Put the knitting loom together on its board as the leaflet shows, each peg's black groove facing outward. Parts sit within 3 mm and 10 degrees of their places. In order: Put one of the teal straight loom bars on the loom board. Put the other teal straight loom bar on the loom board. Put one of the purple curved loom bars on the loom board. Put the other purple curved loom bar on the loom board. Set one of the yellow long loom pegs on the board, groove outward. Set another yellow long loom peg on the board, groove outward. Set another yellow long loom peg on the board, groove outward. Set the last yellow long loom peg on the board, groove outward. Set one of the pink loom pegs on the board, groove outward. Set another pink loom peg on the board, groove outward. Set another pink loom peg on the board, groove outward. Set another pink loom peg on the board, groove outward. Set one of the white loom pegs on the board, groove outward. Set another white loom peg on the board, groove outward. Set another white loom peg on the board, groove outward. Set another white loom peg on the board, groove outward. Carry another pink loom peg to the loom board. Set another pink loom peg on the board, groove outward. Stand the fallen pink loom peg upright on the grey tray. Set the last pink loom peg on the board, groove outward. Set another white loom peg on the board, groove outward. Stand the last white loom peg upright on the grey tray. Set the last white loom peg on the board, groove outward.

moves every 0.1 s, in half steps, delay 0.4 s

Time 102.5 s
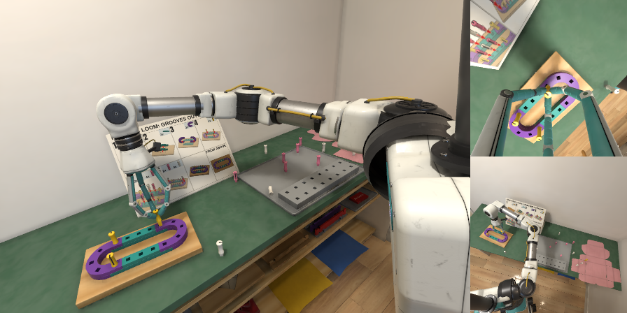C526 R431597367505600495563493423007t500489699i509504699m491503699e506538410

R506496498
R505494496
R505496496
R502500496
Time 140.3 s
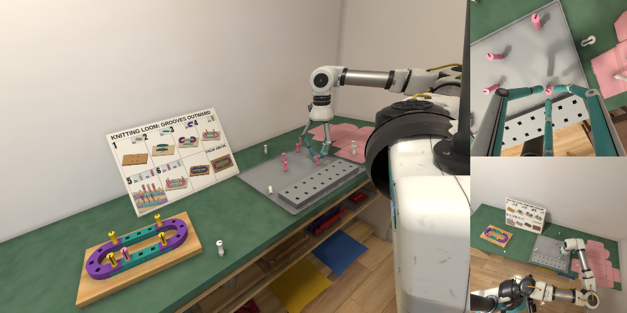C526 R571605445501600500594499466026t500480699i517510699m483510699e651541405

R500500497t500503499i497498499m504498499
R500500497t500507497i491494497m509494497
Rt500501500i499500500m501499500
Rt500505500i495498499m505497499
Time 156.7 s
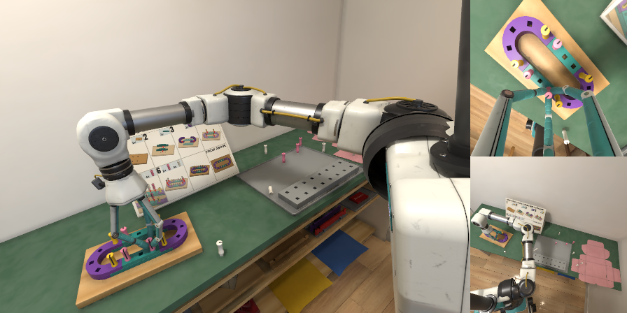C526 R432602346502600501575497566007t500490699i509505698m492505699e499536402

Rt500499500i501501500m499501500
Rt500498500i501501500m498501500
Rt500497500i502501500m498501500
Rt500497500i503501500m497501500
Rt500497500m497502500
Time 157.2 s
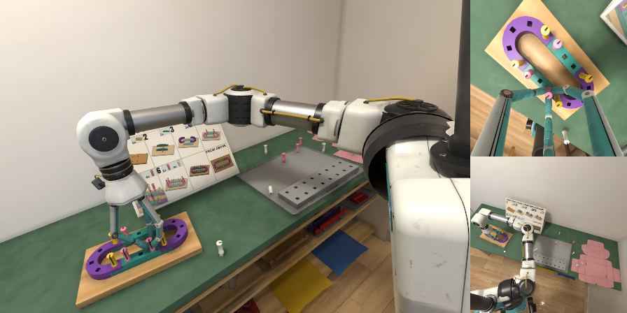C526 R432602346502600501575497566011t500488699i511506699m490505699e499536402

R502492499i502501500m497502500
R503472500t500498501i501501501
R511450507t500496501i503502501m497502501
R533440530500498500500
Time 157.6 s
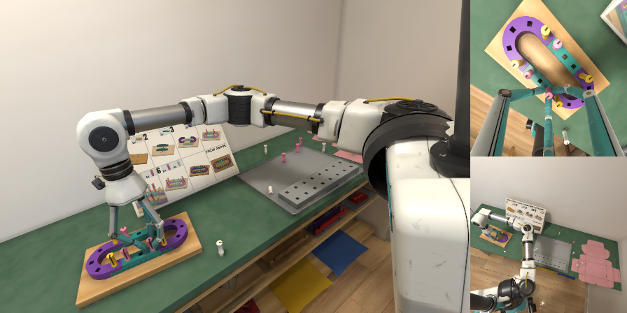C526 R432602346502600501575497566017t500485699i513507699m487507699e499536402

R559446558
R582466585500496500500i501501500m499501500
R596482602500496500500
R604494608500496500500
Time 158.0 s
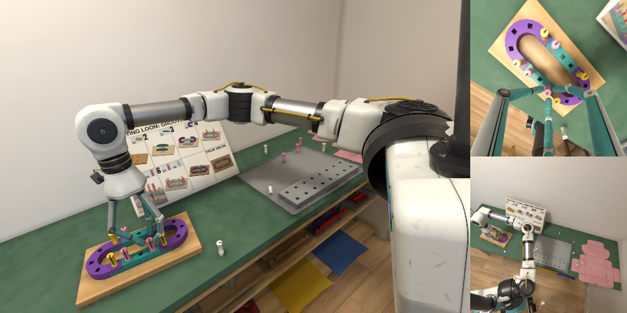C526 R434596347502600501575497566025t500481700i516509700m484509700e500533403

R607498611499496498500
R607498611500494497500e625510583
R605498610500494497500e630508574
R607498609
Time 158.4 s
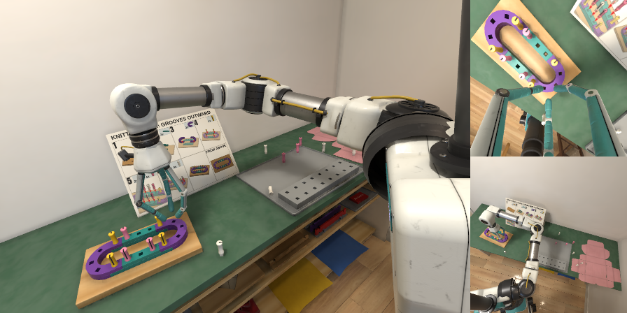C526 R447592362501600501574498567026t500480700i517510700m483510700e511532415

R607498609500496500500
R605496610500496500500
R605496610500494500500
R605498610
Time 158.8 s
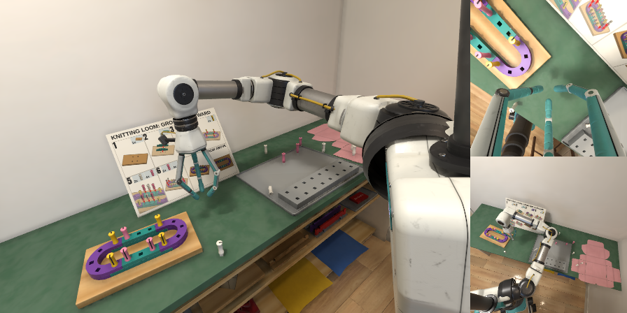C526 R468592384501600501571499570027t500480700i517510700m483510700e539534433

R605498610500494497500
R605498610e643512505
R605496610502494499500
R607498609
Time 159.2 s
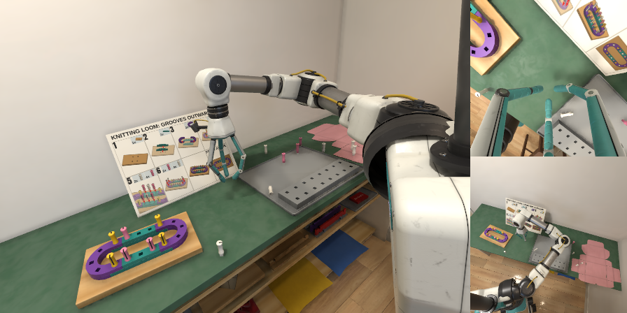C526 R486592403500600500569500572027t500480700i517510700m483510700e565538440

R607498609500496500500
R605498610500496500500
R607496611500494500500
R605496610
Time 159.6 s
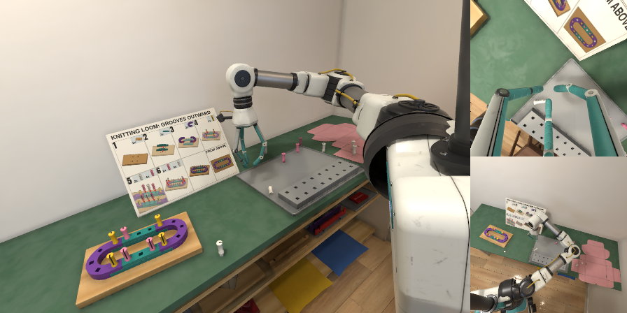C526 R505592423501600500567499574027t500480700i517510700m483510700e589540440

R604500608502496499500
R595512598502496499500
R579526582
R551540551
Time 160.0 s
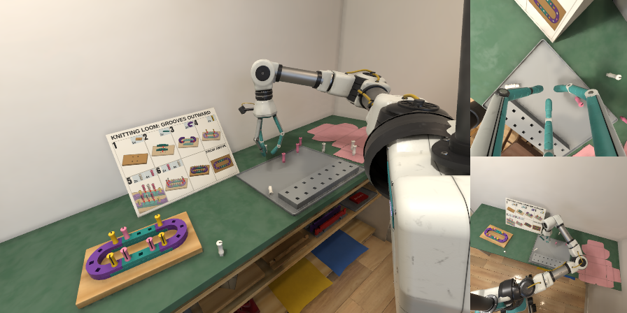C526 R523592443500600499565500576027t500480700i517510700m483510700e609543435

R525546523503498500500
R507534505
hold
hold
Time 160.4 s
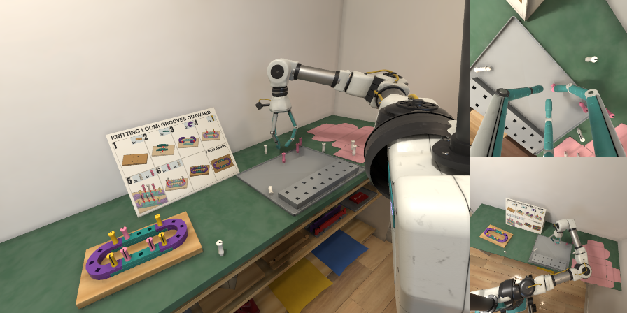C526 R538596458500600499564500577027t500480700i517510700m483510700e620544430

R500498497
hold
R500500497
R500512497
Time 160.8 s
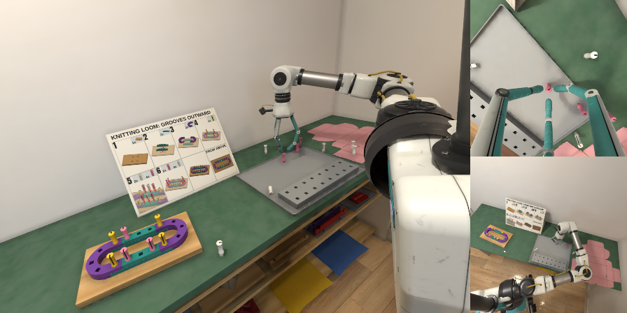C526 R539600459500600500563500578027t500480700i517510700m483510700e621544429

R500526497
R500532497
R500530497t500504500i497498500m503498500
R500520497t500509500i495497500m508495500
R500510497t500505500m505497500
R500502497t500506500i495497500m505497500
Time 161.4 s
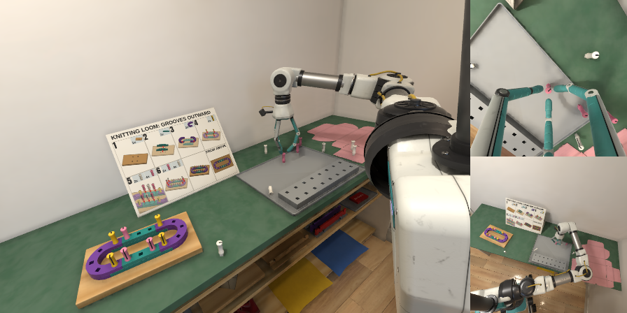C526 R539604459500600500563500578027t500480700i517510700m483510700e622545429

R502500496t500501499i499499499m501499499
R502500496t500506498i494496497m507496497
Rt500509496i489494495m512493495
R500498497t500510497i488494496m512493496
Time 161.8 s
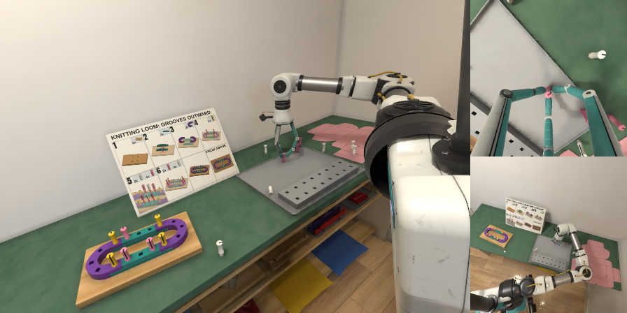C526 R539607459500600500563500578014t500487700i512507700m489506700e622545429

hold
hold
Ri489493496
Rm512493495
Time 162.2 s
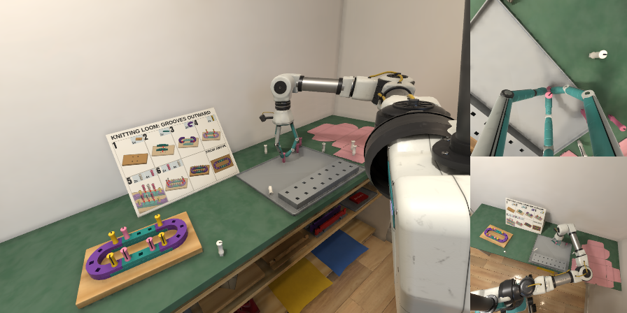C526 R539608459500600500563500578008t500490698i510506698m491505699e622545429

R500492497
R500468497
R496442495
R483428483
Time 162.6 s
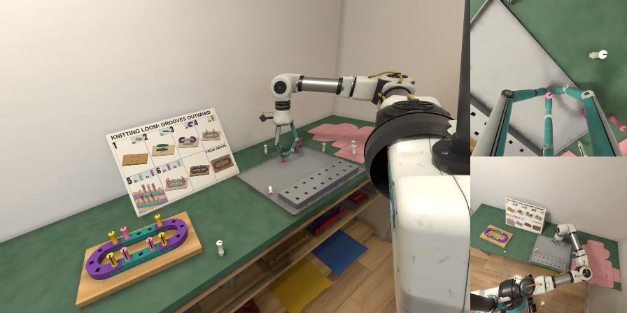C526 R539608459500600500563500578007t500491699i509506699m491505699e622545429

R462430464500502500500
R429450437
R401468413499504498500
R381480399e402488538
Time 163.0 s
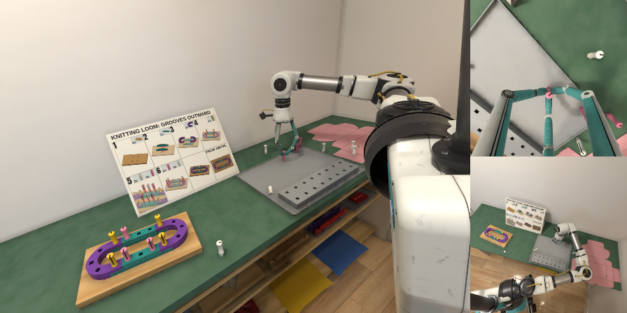C526 R538602459500600500563500578007t500491699i509506699m491505699e621544430

R376484393500504500500e389482536
R376484393
R379484393500504500500
R377486394
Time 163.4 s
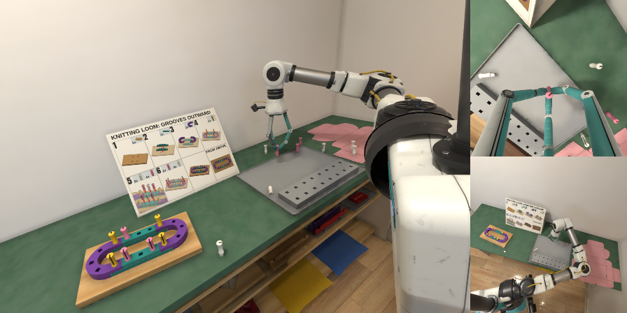C526 R528594451500600500564500577007t500491699i509506699m491505699e613544433

R377484394498504501500
R377486391498504501500e361482499
R377486391e358480489
R377486394501504502500e361480481
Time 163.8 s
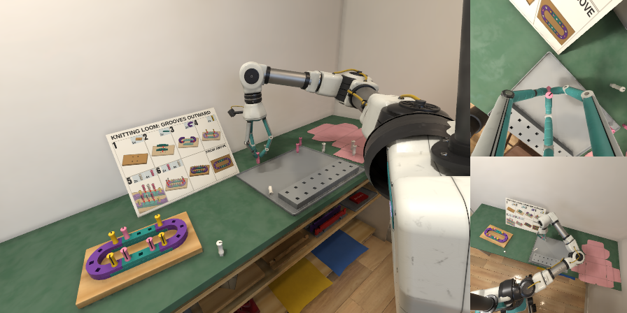C526 R506592433501600501566499576007t500491699i509506699m492505699e592540439

R377486394501504502500
R377484394
R379484393
R379484393500504503500
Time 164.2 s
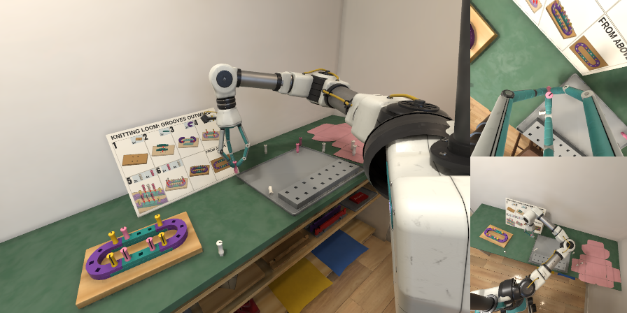C526 R482590412501600500567499574007t500491699i509506699m492505699e560536439

R377486394
R377486394501504502500m512495496
R377486394501504502500e375480407
R380488394e385480401
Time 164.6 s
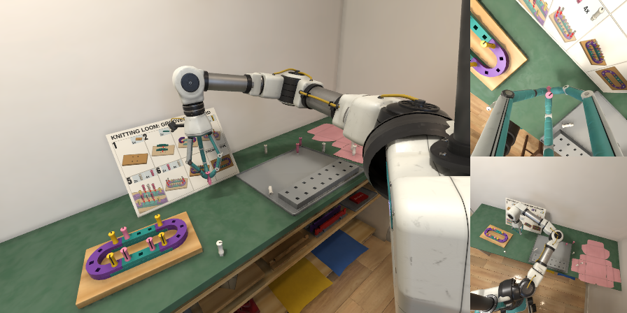C526 R460588394501600500569499573007t500491699i509506699m492505699e534533430

R389494402500504503500
R414518423
R445542450
R474560475
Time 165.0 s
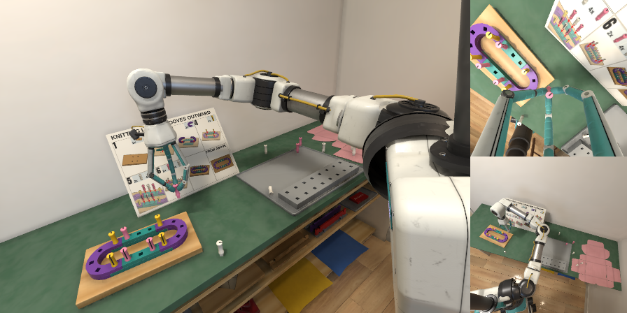C526 R438586377502600500571499571007t500491699i510506699m492505699e512530415

R492560491
R499540496
hold
hold
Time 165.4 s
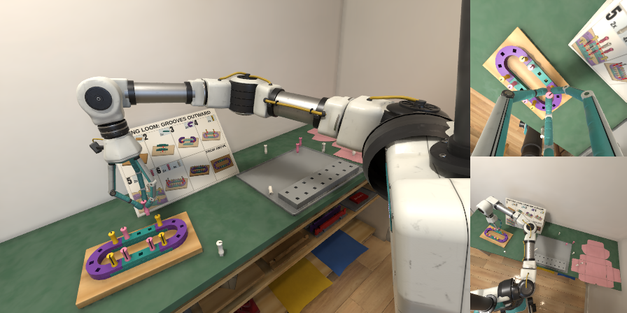C526 R425588365501600500572499570007t500491699i510506699m492505699e502530405

hold
R503500497
R503504497502502499500
R502508496503504497500
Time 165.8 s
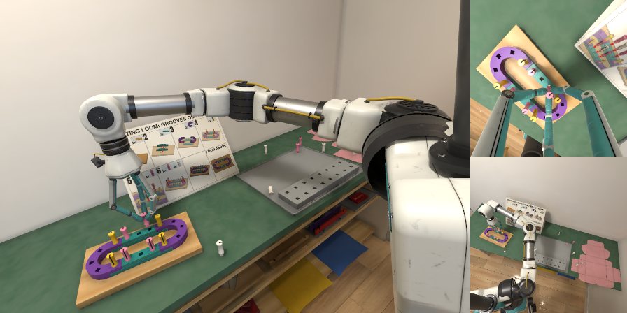C526 R423596364500600500572499570007t500491699i510506699m492505699e501534405

R502510496506506498500
R502512496506506498500
R502512496
R500510497
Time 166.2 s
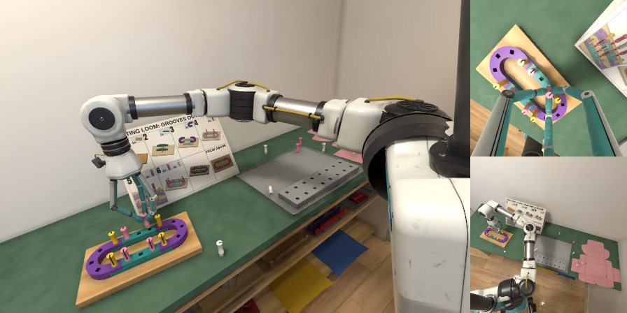C526 R423597364501600501572499569007t500491699i510506699m492505699e501535405

R500510497
R502510499
R502510499
R502508499
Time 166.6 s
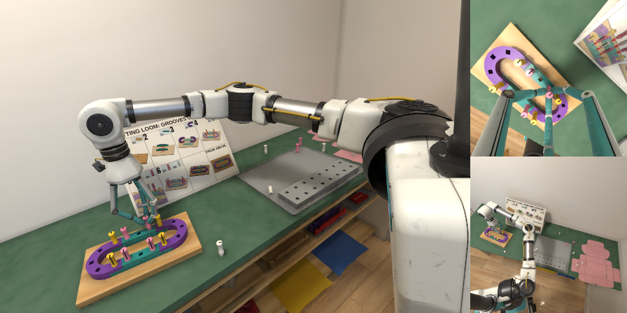C526 R424600364502600503574496567007t500491699i510506699m492505699e500535404

Rt500507498m512494495
hold
hold
hold
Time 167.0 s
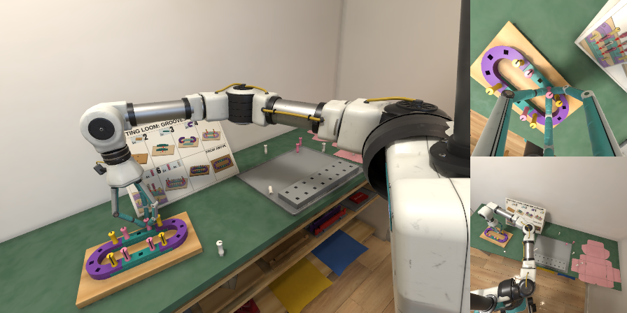C526 R424602364502600503574496567007t500491699i510506699m492505699e500536404

Rt500506498i490494496m510495496
Rt500503499i496497498m504498498
Rt500499500i501500500m499500500
Ri501501500m499501500
Rt500498500i501501500m499501500
Rt500498500i502501500m498501500
Rt500496500i503502500m497502500
Rt500496500m496502500
Rt500496500
Rm498501500
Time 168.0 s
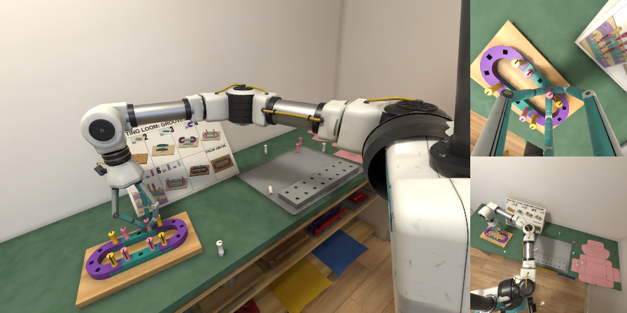C526 R424602364502600503574496567012t500488699i512507699m490506699e500536404

R500496497
R502478499m499500500
R505456503t500497500i502501500m497501500
R525444526500502500500i503501500
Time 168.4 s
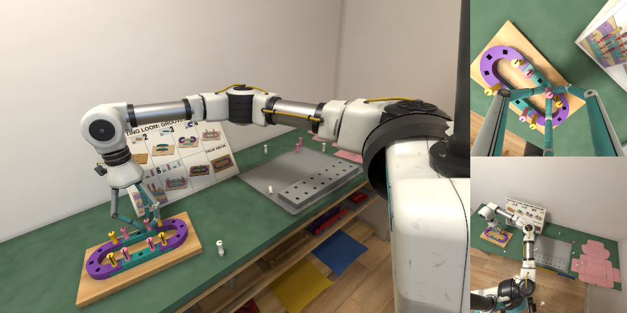C526 R424602364502600503574496567021t500483699i515509699m486508699e500536404

R549448558500506500500
R573466590498508501500
R590482610498510501500
R596492618498510501500
R598496619500510500500
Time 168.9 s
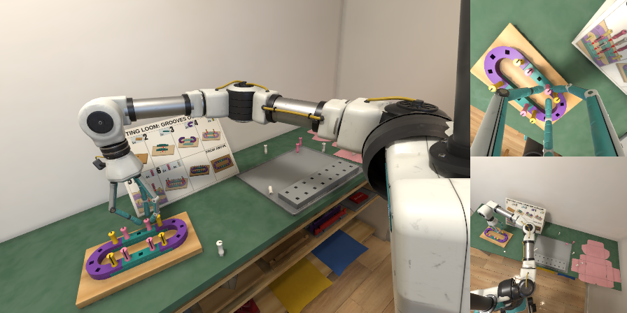C526 R426595366502600503574496567026t500480699i517509699m483509699e504533407

R598498619499510498500
R598498619500510497500
R599498621499512498500
R599496621500512500500e621508550
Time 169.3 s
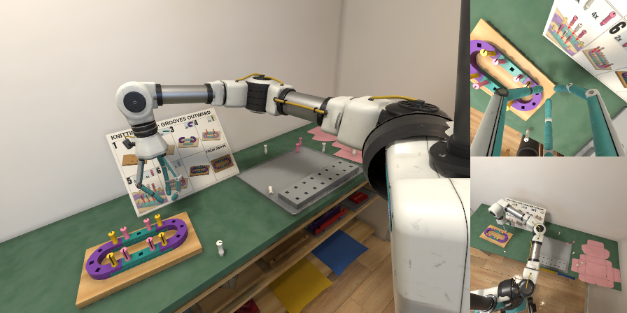C526 R441592385501600502578498562027t500480699i517510699m483509699e522534424

R600498619500512500500e618506542
R599496618500510500500e616506533
R598498619500510500500e613508525
R598496619500510500500
